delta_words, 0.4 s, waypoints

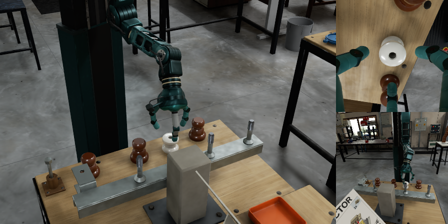R 22 787 1055, 0 100 -1, -19 1 98, 84, tips 0 -50 153, 44 25 152, -43 25 153. Base. Camera 878, 1 56 83, 100 -1 0

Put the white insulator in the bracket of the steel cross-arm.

R left 2 down 21 tipaway 0 close 28t500514498i483490497m517490497 B500500500
